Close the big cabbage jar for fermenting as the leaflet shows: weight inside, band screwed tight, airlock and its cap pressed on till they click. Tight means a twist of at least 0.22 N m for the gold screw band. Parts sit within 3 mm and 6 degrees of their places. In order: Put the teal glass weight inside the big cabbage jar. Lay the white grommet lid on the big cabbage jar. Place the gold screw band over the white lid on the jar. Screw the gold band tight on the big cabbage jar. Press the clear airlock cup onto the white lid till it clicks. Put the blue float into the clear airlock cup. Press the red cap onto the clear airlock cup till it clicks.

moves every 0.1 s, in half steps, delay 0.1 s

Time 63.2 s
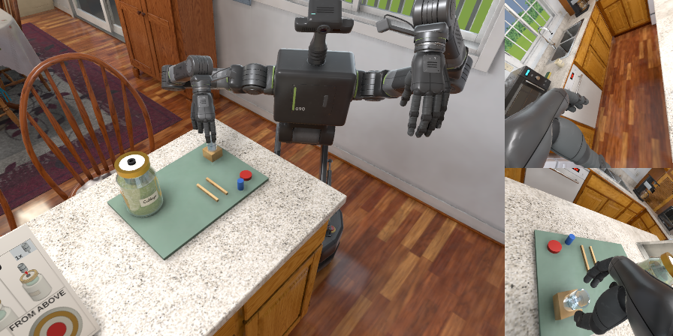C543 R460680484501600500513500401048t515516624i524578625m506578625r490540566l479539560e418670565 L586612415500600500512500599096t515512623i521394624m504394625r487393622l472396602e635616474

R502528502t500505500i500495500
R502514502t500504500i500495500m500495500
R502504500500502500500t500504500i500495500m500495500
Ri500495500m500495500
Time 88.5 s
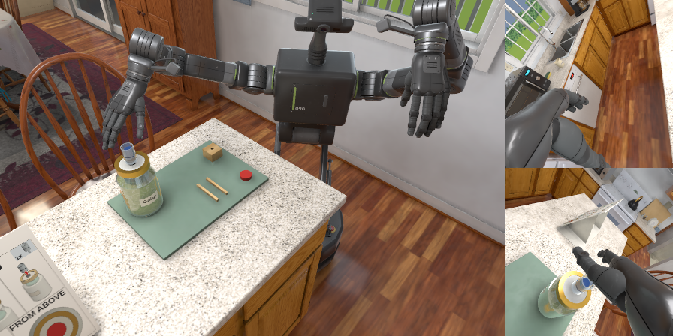C543 R419639436500600500446500416032t565598576i525639601m504651606r482636606l459612595e427631524 L586612415500600500512500599096t515512623i521394624m504394625r487393622l472396602e635616474

Rt494493510i503493507m500445521r501479513l502497503
Rt485486518i503479517m501403494r505423512l507457515
Rt477481517i502474518m501405455r507399475l515424493
Rt477485510m499445439r506425441l516429462
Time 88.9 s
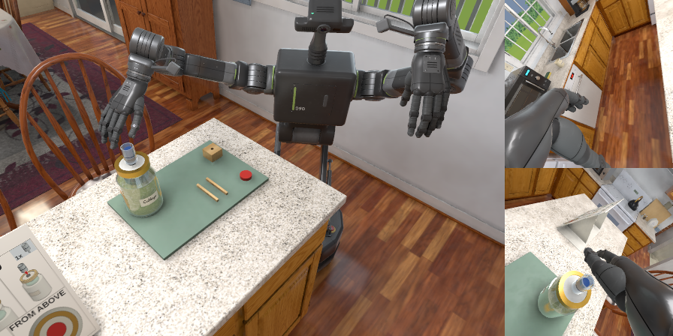C543 R419639436500600500446500416000t553591588i529628612m507571620r486590621l463593603e427631524 L586612415500600500512500599096t515512623i521394624m504394625r487393622l472396602e635616474

Rt484491505i500487506l516463454
Rt493498499l507495470
Rt499498500m500501495l500500491
R503498505t500498500r500500498l500500497
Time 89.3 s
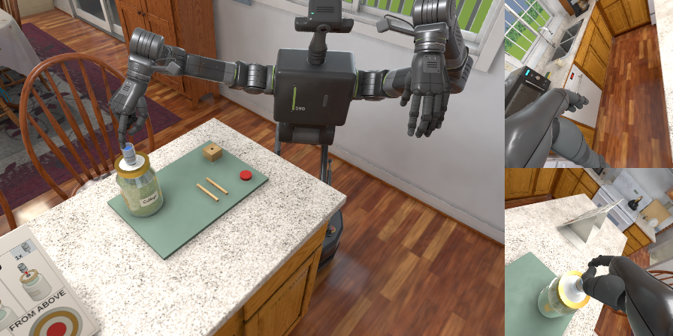C543 R419639436500600500446500416000t533580595i529611621m505540566r490537561l478537560e427631524 L586612415500600500512500599096t515512623i521394624m504394625r487393622l472396602e635616474

R502504519495500503500l500500498
R501512535491500506500t500499500
R500516539l500500498e478524546
R499516533
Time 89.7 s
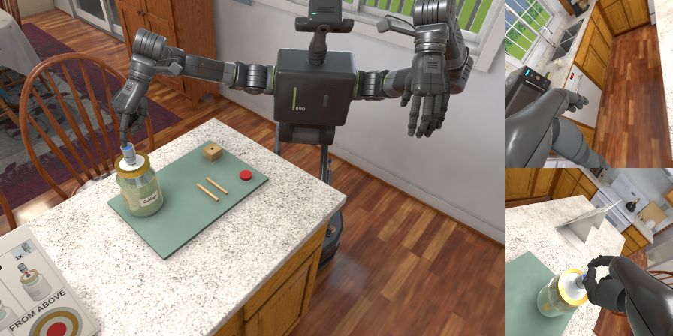C543 R419641440497600496446495416000t533578595i529610621m505541564r490537559l478537556e423635530 L586612415500600500512500599096t515512623i521394624m504394625r487393622l472396602e635616474

R500518518
R503520507
R504516501
R502508502500500502500
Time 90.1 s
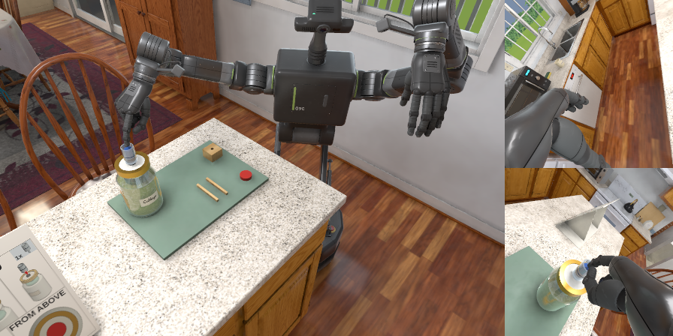C543 R419645443497600496446495416000t533578594i529610621m505541564r490537559l478537555e422637533 L586612415500600500512500599096t515512623i521394624m504394625r487393622l472396602e635616474

hold
R499498504
hold
R500498502i499499501
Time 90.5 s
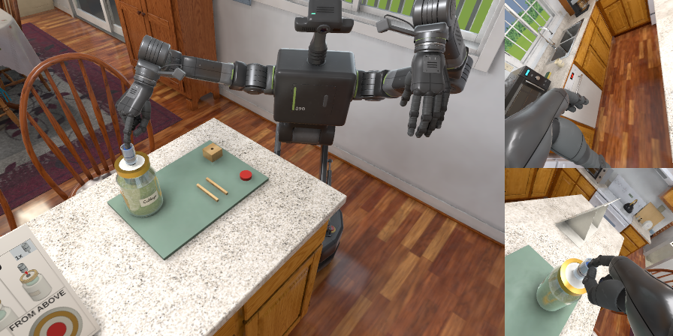C543 R418646443497600495446494416000t533578594i529610621m505541564r490537559l478537555e421638534 L586612415500600500512500599096t515512623i521394624m504394625r487393622l472396602e635616474

hold
hold
hold
R502498502
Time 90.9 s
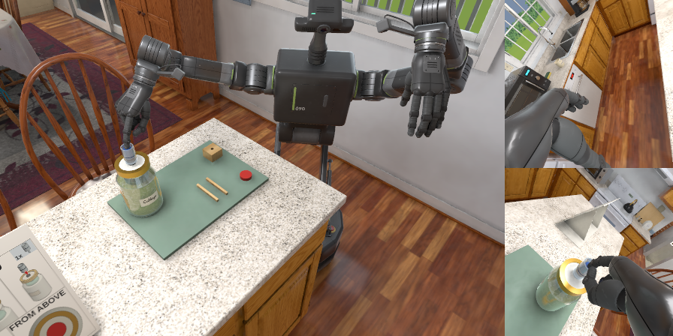C543 R418646443497600495446494416000t533578594i529610622m505541564r490537559l478537555e421638534 L586612415500600500512500599096t515512623i521394624m504394625r487393622l472396602e635616474

hold
hold
R502492500
R502482500
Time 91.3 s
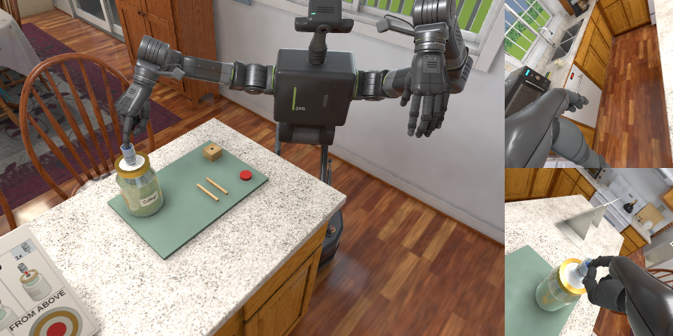C543 R418646443497600495446494416000t533578594i529610622m505541564r490537559l478537555e421638534 L586612415500600500512500599096t515512623i521394624m504394625r487393622l472396602e635616474

R504468501502500498500
R510452502507500495500
R512452501507500495500i500501500
R510468500505500497500
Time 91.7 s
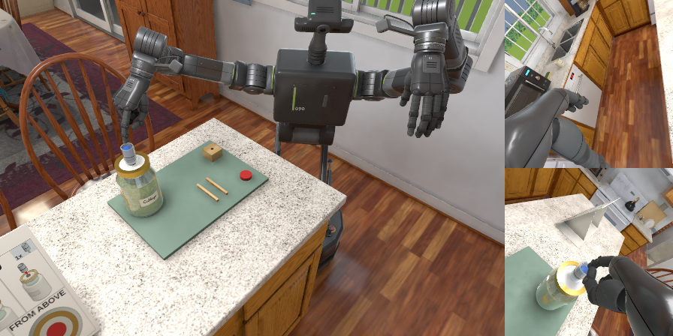C543 R419638443499600499446499416000t533578594i528609622m505541564r490537559l478537555e424633530 L586612415500600500512500599096t515512623i521394624m504394625r487393622l472396602e635616474

hold
hold
hold
R504498503
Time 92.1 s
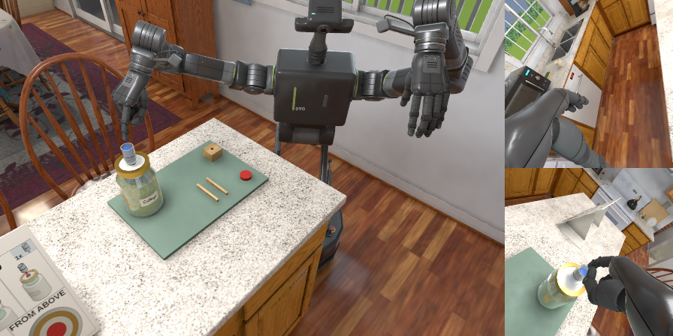C543 R419637443500600500446500416000t533578594i528610622m505541564r490537559l478537555e425632529 L586612415500600500512500599096t515512623i521394624m504394625r487393622l472396602e635616474

hold
Rt499499501
Rt499488513i499499501m500498509
Rt495463528i497497502m500505534r500501501
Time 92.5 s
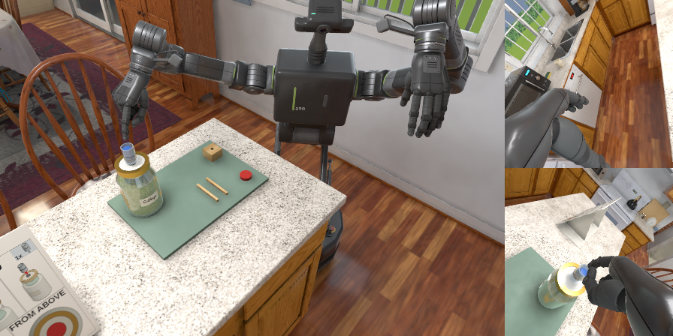C543 R420637443500600500446500416000t533578595i528610622m505541564r490537559l478537555e425632529 L586612415500600500512500599096t515512623i521394624m504394625r487393622l472396602e635616474

Rt490437530i496496502m500531555r500502505l501501501
Rt486426518i496496502m501565551r500501505l501501503
Rt486443503m501561528
Rt491466496m501536506r500500502
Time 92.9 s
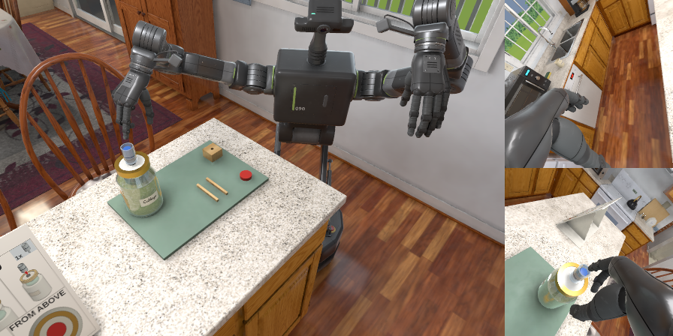C543 R419637443500600500446500416084t520501627i524606624m506593626r490539563l479538557e425632529 L586612415500600500512500599096t515512623i521394624m504394625r487393622l472396602e635616474

Rm501513499r500501501l501500501
Rr500501501l501501501
Rm500503500r500501501
R509496504t500505501i500494501m500496500r500501502l500501501
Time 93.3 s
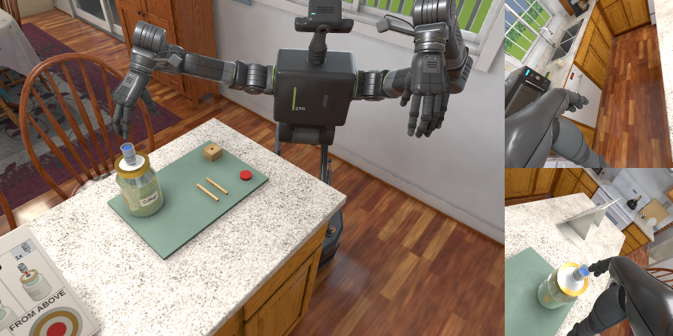C543 R419637443500600500446500416096t515488623i523606624m506606625r490539565l479539559e425632529 L586612415500600500512500599096t515512623i521394624m504394625r487393622l472396602e635616474

R533498509500504500500t500511501i500488501m500489500
R558502514500508500500t500516501i500486501m500488500l500500501
R578518516500510500500t500513500i500488500m500488500
R588534520500512500500t500512500i500489500m500488500
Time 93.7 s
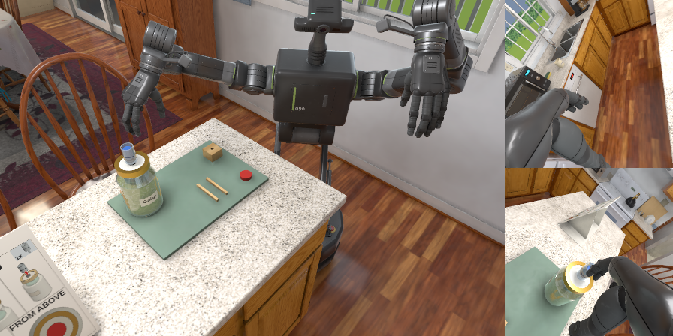C543 R429639445500600500442500419074t516503624i523591626m506593625r490540566l479539560e424632529 L586612415500600500512500599096t515512623i521394624m504394625r487393622l472396602e635616474

R594550522500514500500t499507500i500491500m500488500e497504504
R594556522500514500500t500507500i500496500m500495500e503496496
R592558521500514498500t500502500i501500500
R592560521502514498500t500506500i500498500m500499500r500500499l500500499
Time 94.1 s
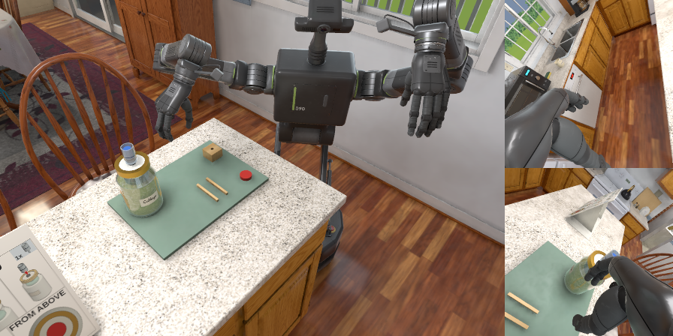C543 R448650449499600499434499425057t515511624i523583626m506584625r490540566l479539560e424632529 L586612415500600500512500599096t515512623i521394624m504394625r487393622l472396602e635616474

R594560520502514498500t500501500i500498500m500498500r499500500l501500500
R594562520500514500500t500503500m500497500r500500499l500500499
R592562519500516500500t500499500r500500501l500500501
R590562521500516498500m500499500r501500500e528478455
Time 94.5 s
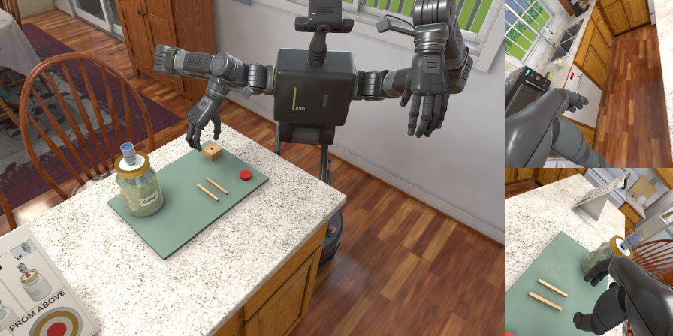C543 R467664453499600500427499432053t515514624i524581626m506581626r490540566l479539559e428631522 L586612415500600500512500599096t515512623i521394624m504394625r487393622l472396602e635616474

R590564521500514498500r500500501e537472449
R588566520500514500500e546462448
R582566519500514500500r499500500e551468441
R568562516500514498500e547484442
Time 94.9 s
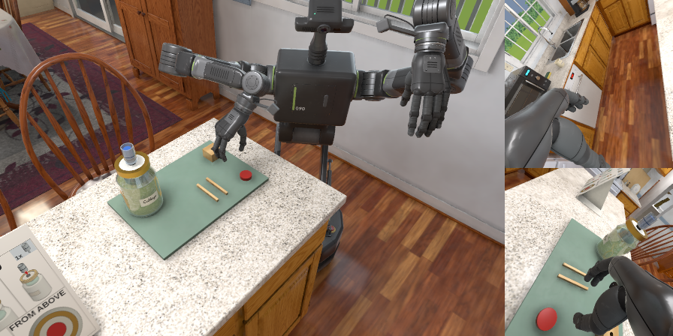C543 R484678457499600500420499440054t515513624i524581626m506581626r490540567l479539560e437624511 L586612415500600500512500599096t515512623i521394624m504394625r487393622l472396602e635616474

R545560511500512498500l500500499e533502452
R523554507500508498500e520510465
R507530504
hold
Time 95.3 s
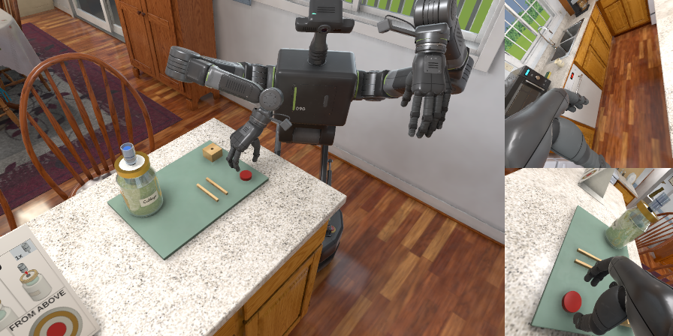C543 R491688458500600500416500445054t515513624i524581626m506581626r490540566l478539559e441625504 L586612415500600500512500599096t515512623i521394624m504394625r487393622l472396602e635616474

R500498502500500500500
hold
hold
hold
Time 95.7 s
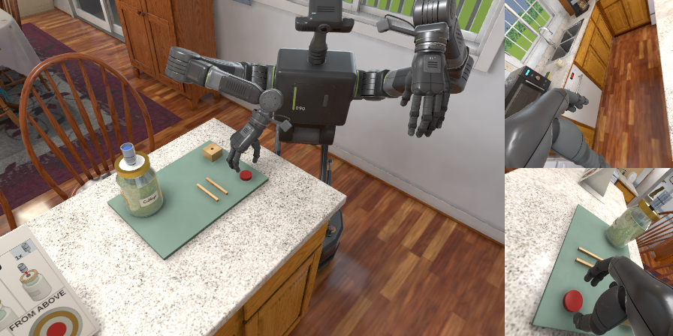C543 R491688458500600500416500445054t515513624i524581626m506581626r490540566l478539559e441625504 L586612415500600500512500599096t515512623i521394624m504394625r487393622l472396602e635616474

R500498502
hold
R498498502
hold
R500498502
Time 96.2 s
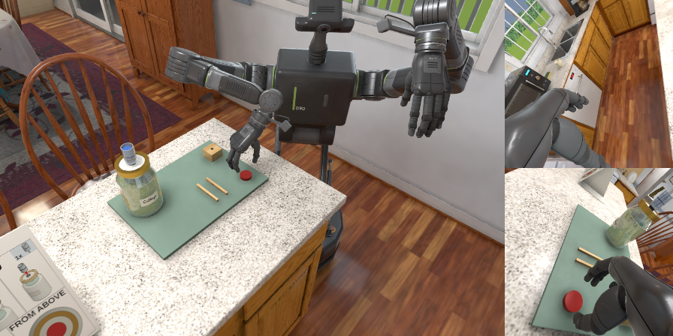C543 R490688458500600500416500445054t515513624i524581626m506581626r490540566l478539559e441625504 L586612415500600500512500599096t515512623i521394624m504394625r487393622l472396602e635616474

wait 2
R502510502
R502526502
R502538502
R502540500t500501500i500499500m500499500
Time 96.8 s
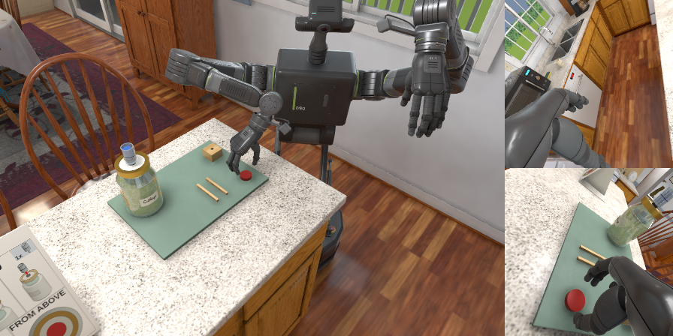C543 R490693458500600500416500445054t515513624i524581626m506581626r490540566l478539559e441627502 L586612415500600500512500599096t515512623i521394624m504394625r487393622l472396602e635616474

R502534502500498500500t500505500i500495500m500495500
R500528502
R500516502500500500500t500505500i500495500m500495500
R500506502500502500500t500504500i500495500m500495500
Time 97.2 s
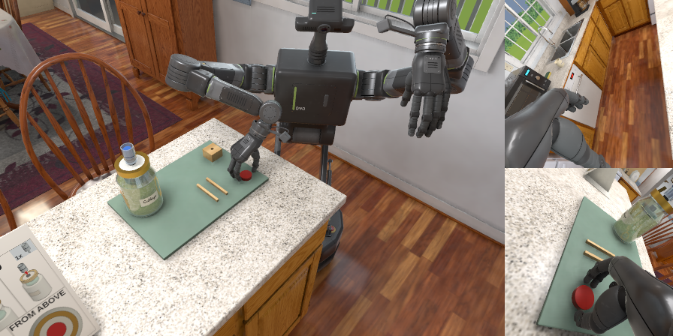C543 R490699458500600500417500444044t515517624i524577626m506576626r490540566l478539559e441630500 L586612415500600500512500599096t515512623i521394624m504394625r487393622l472396602e635616474

Rt500504500i500494500m500495500
Rt500504500i500494500m500494500
Rt500504500i500494500m500494500
Rt500499500i500493500m500499500
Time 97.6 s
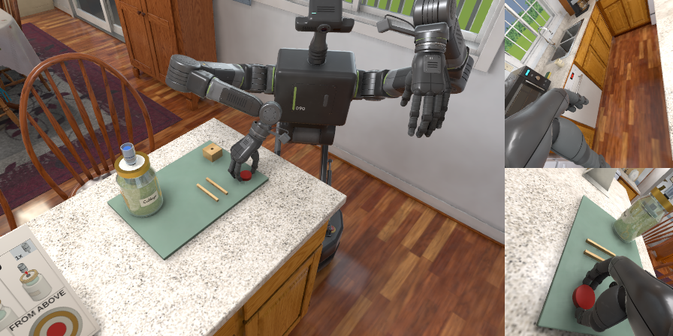C543 R490699458500600500416500445037t515520625i524572626m506572626r490540566l478539559e441630500 L586612415500600500512500599096t515512623i521394624m504394625r487393622l472396602e635616474

Rt500503499i500497499m500498499
Rt501517496i499492498m500492497r500500498l501500499
Rt503531491i498486496m500486495r500500497l501500497
Rt503536488i498482495m499483494
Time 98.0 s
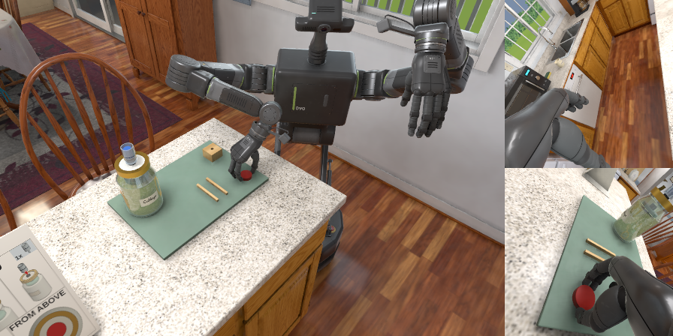C543 R490700458500600500416500445034t515522624i524571626m506570625r490540565l479539558e441630500 L586612415500600500512500599096t515512623i521394624m504394625r487393622l472396602e635616474

R502498502m499483493r500500497
R502482502i498481494m499482493r500500497l501501497
R502460502
R487438495r500500497
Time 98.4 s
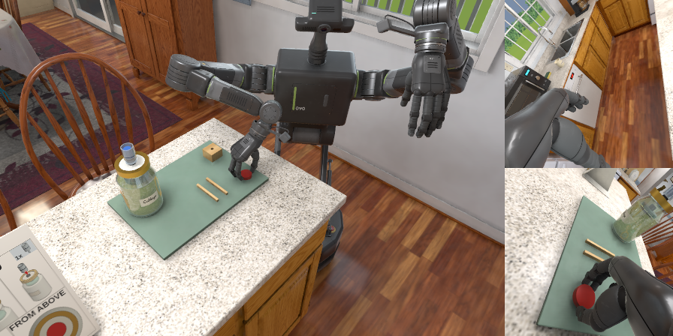C543 R490696458500600500416500445032t515522624i525570625m505570625r490540561l479540555e441629501 L586612415500600500512500599096t515512623i521394624m504394625r487393622l472396602e635616474

R466426489t504535488r500501497l500500498
R443420480e470484555
R430420475t504535487m500484494r500501497l500500498
R422422471
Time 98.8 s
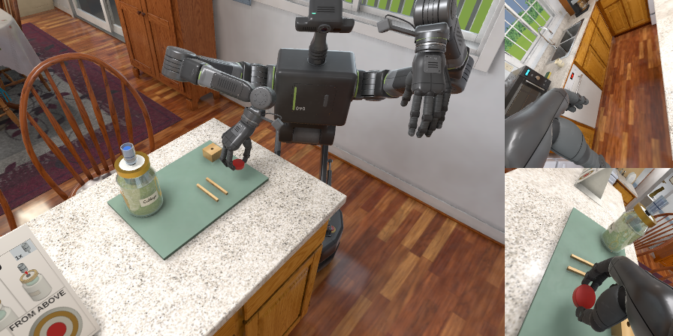C543 R480681454500600501416500445032t515522624i525570625m505569625r490541558l479540553e436626511 L586612415500600500512500599096t515512623i521394624m504394625r487393622l472396602e635616474

R420422471
R418424471r500501499l500501499
R418424471
R417426468
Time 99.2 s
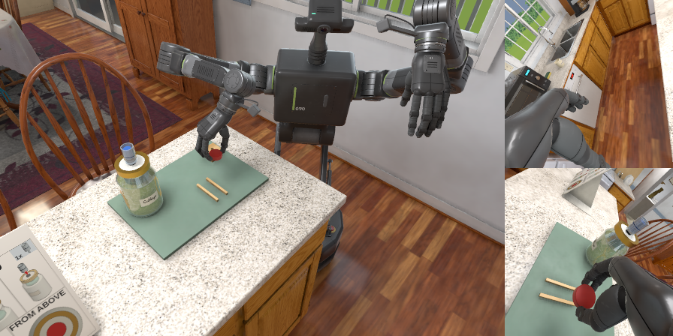C543 R463665448500600501417501445032t515522624i525570625m505569625r490541557l478541551e431627519 L586612415500600500512500599096t515512623i521394624m504394625r487393622l472396602e635616474

R419426469i496482495r500501499l500501499e496492518
R419428469e502488511
R417428468e505486505
R414434470
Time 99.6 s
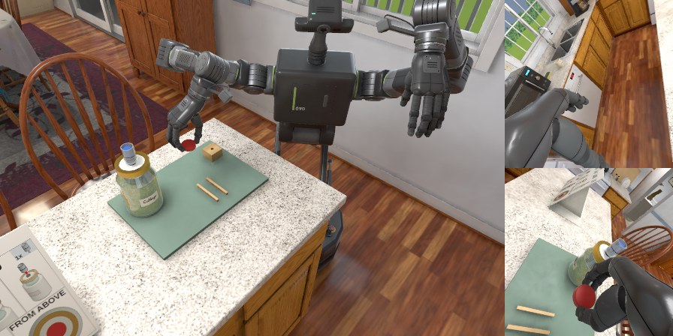C543 R448653442501600501417501445032t515523624i524570625m505569625r490542556l478542551e431625521 L586612415500600500512500599096t515512623i521394624m504394625r487393622l472396602e635616474

R413434467
R411440467
R409448465
R409458465
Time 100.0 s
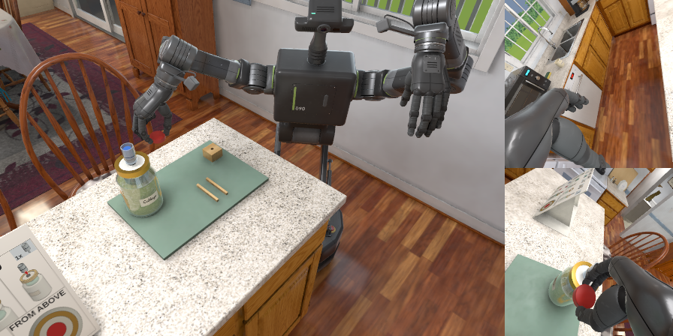C543 R427639433501600501417501445032t516523624i524570625m505569625r490542556l478542550e434622518 L586612415500600500512500599096t515512623i521394624m504394625r487393622l472396602e635616474

R415472468
R436496476
R462522486
R485526493
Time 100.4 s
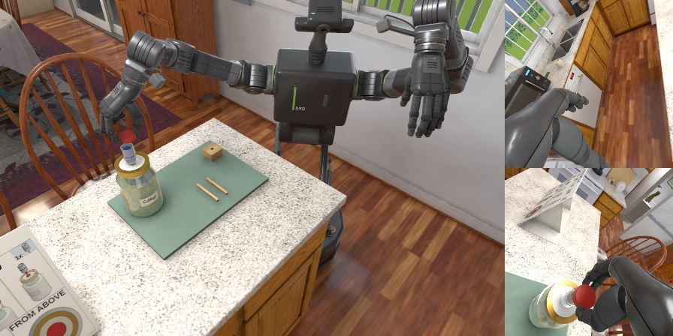C543 R414637428501600501417501445032t516523624i524570625m505569625r490542556l478542550e437622513 L586612415500600500512500599096t515512623i521394624m504394625r487393622l472396602e635616474

R496512499
hold
hold
hold
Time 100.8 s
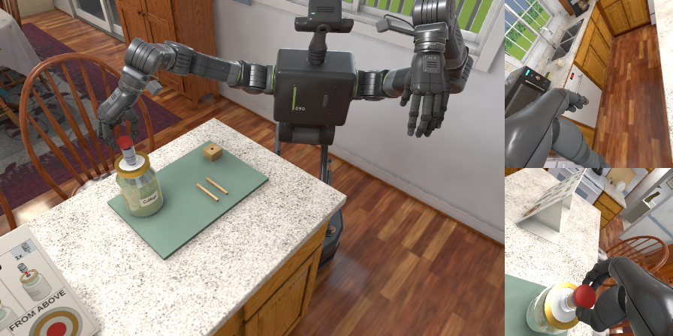C543 R412640428500600500416500445032t516523624i524570625m505569625r490542556l478542550e435624514 L586612415500600500512500599096t515512623i521394624m504394625r487393622l472396602e635616474

hold
hold
R506498501
hold
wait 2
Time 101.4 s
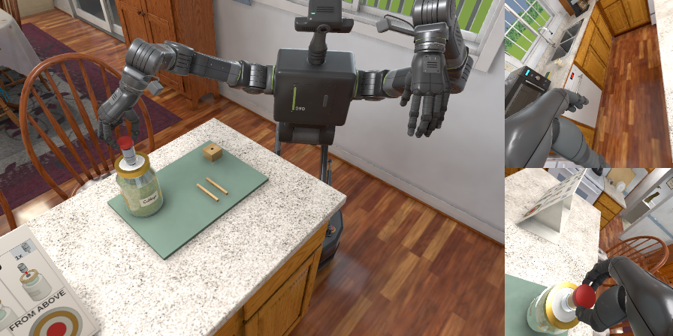C543 R413640427500600500416500445032t516523624i524570625m505569625r490542556l478542550e435624514 L586612415500600500512500599096t515512623i521394624m504394625r487393622l472396602e635616474

hold
R504500503t502534487i497480494r499501500
R504504503
R504508503
R502508502
R502508502
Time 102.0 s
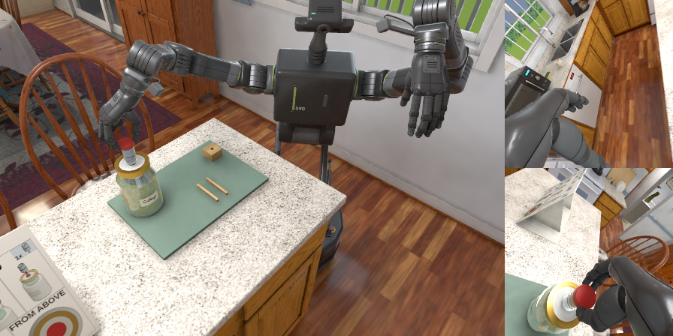C543 R413642428500600500417500445032t515523624i523570625m505569625r490543556l478542550e434625514 L586612415500600500512500599096t515512623i521394624m504394625r487393622l472396602e635616474

R502508502
R504508503
R504508503
R504508503
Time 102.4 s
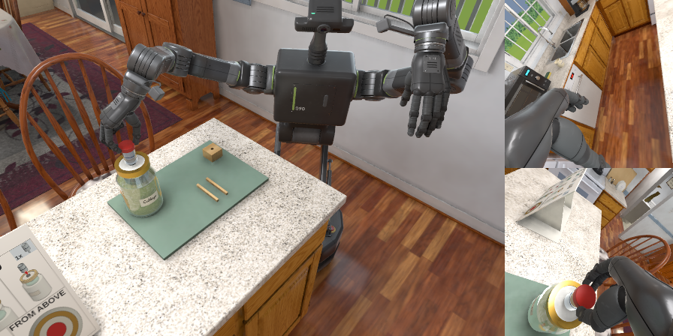C543 R413644428500600500416500445032t515523624i523570625m505569625r490543556l478542550e433626515 L586612415500600500512500599096t515512623i521394624m504394625r487393622l472396602e635616474

R502510502
R502514502500500500500
R502516502
R502518502
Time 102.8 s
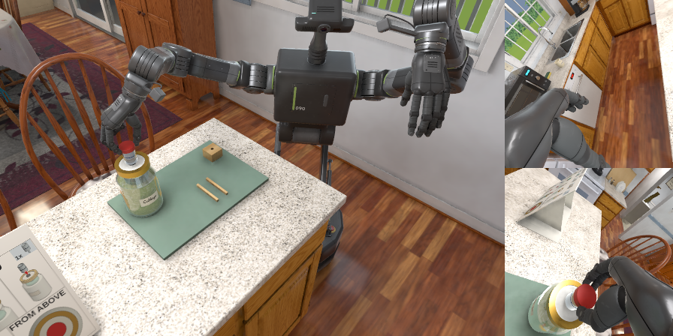C543 R413645428499600499417499445032t515523624i523570625m505569625r490543556l478542550e433626515 L586612415500600500512500599096t515512623i521394624m504394625r487393622l472396602e635616474

R502520502
R502498502500500500500
R500496502502500498500i498481495
hold
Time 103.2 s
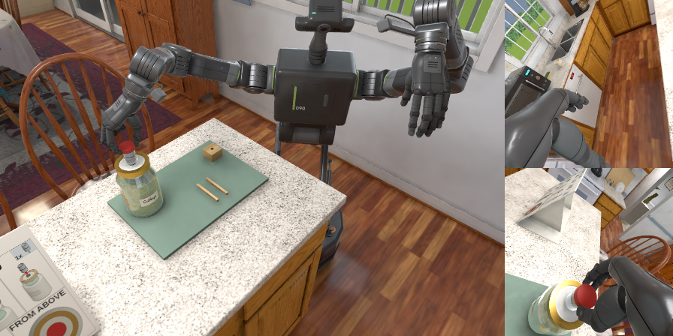C543 R413645427499600499416499445032t515523624i523570625m505569625r490543556l478542550e433626515 L586612415500600500512500599096t515512623i521394624m504394625r487393622l472396602e635616474

hold
R504498503
hold
Rt503525493i498487497m501488496
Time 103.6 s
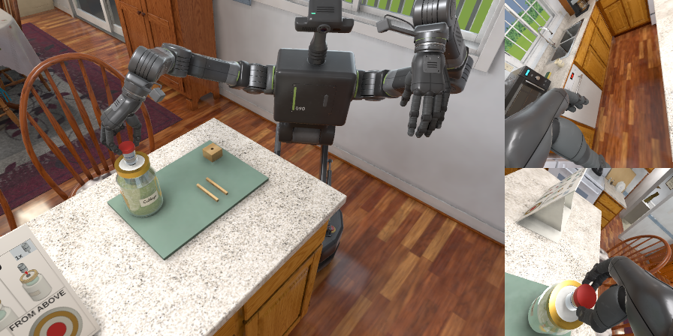C543 R413645428500600499416499445032t515523624i524570626m505569625r490543556l478542550e433626515 L586612415500600500512500599096t515512623i521394624m504394625r487393622l472396602e635616474

Rt501507499i499496499m500496499
Rt500499500i500501500m500501500
Rt500499500i500501500
R504500503t500499500i500502500m500502500
R504498503500498500500t500498500i500502500m500502500
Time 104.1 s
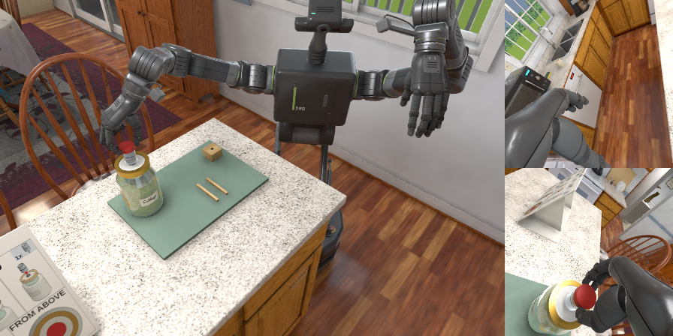C543 R413645428500600500416500445037t515520624i524572626m505571625r490543556l478542550e433626515 L586612415500600500512500599096t515512623i521394624m504394625r487393622l472396602e635616474

R504494503t500494500i500506500m500506500r500499502l500499501
R504480503500500500500i500507500m501508500r500498504l500499503
R501464504500502500500t500496500i499504500m501505500r501497505l501498506
R497452514t500499500r500499506l501499504
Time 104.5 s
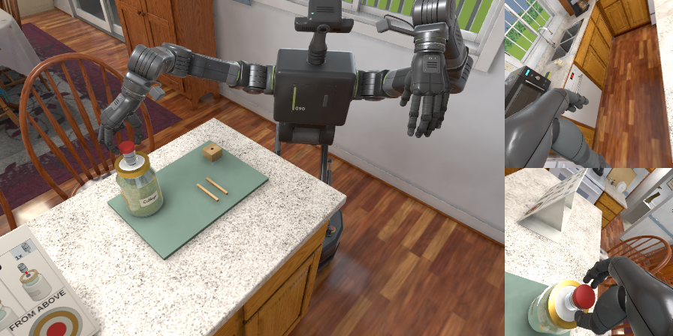C543 R413642428500600500417500445049t515515624i524579626m506579625r490541559l478540553e434625514 L586612415500600500512500599096t515512623i521394624m504394625r487393622l472396602e635616474

R490448529
R475456552r500500504l500500502
R465466570r500500502
R461476580r500500502
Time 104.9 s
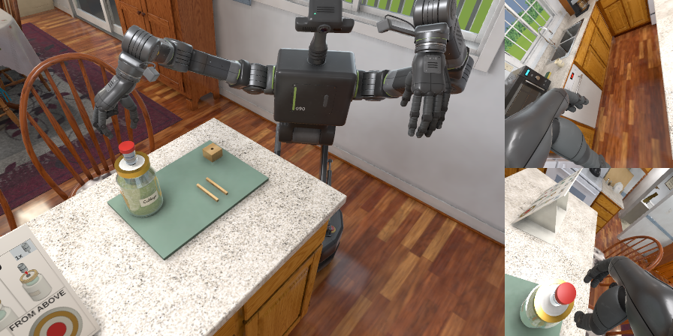C543 R408633437500600500416500445049t515515624i523578626m506579625r490540565l478540557e432623520 L586612415500600500512500599096t515512623i521394624m504394625r487393622l472396602e635616474

R461480578l500500502
R467484569r500500501
R476486554
R488490530l501500501
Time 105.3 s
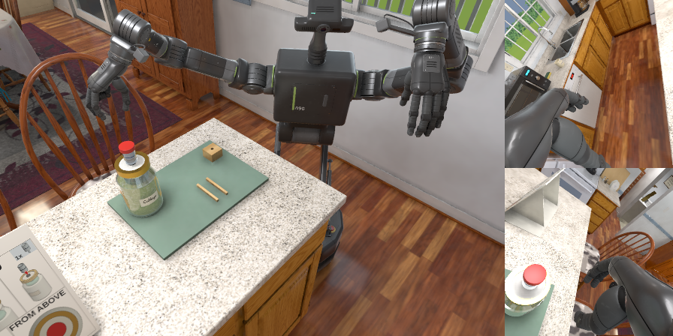C543 R400630451500600499416500445049t515515624i523578626m506579625r490540566l478540559e427626530 L586612415500600500512500599096t515512623i521394624m504394625r487393622l472396602e635616474

R498494512
Rl501499501
hold
hold
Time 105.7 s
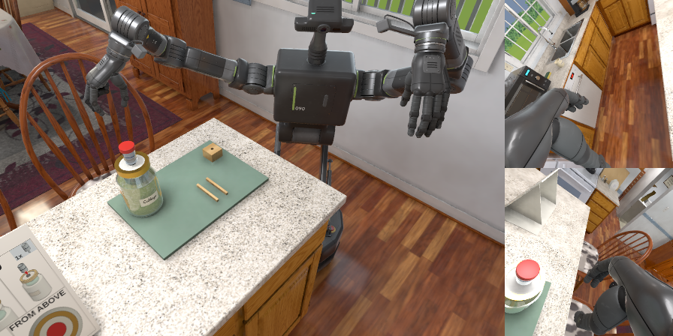C543 R400630452500600500416500445049t515515624i523578626m506579625r490540566l479539560e427626530 L586612415500600500512500599096t515512623i521394624m504394625r487393622l472396602e635616474

hold
hold
hold
hold
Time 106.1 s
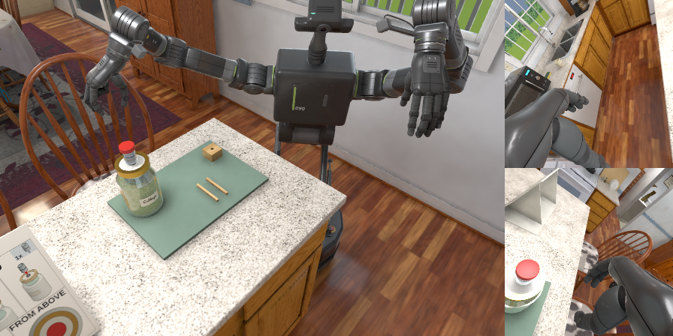C543 R400630452500600500416500445049t515515624i523578626m506579625r490540566l479539560e427626530 L586612415500600500512500599096t515512623i521394624m504394625r487393622l472396602e635616474

hold
hold
hold
hold
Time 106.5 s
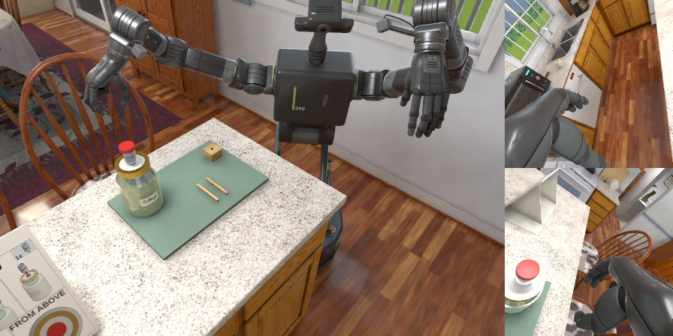C543 R400630452500600500416500445049t515515624i523578626m506579625r490540566l479539560e427626530 L586612415500600500512500599096t515512623i521394624m504394625r487393622l472396602e635616474

done
